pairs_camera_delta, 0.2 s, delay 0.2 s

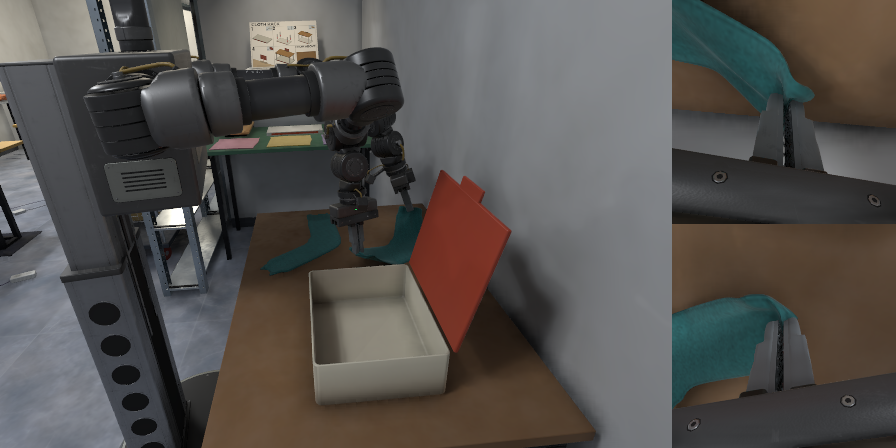R 55 61 984, 12 95 28, -89 23 -39, 2. L 227 -54 1213, 38 85 37, 9 -43 90, 4. Base. Camera 546, -3 -90 -43

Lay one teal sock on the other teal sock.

R: position x=-46 y=-47 z=-14 rotation rx=+1.2 ry=-3.9 rz=-0.1 grip=+1 | L: position x=-61 y=-50 z=-7 rotation rx=-0.8 ry=-4.9 rz=+2.9 grip=-2 | base forward=+0 left=+0 turn_left=+0.0
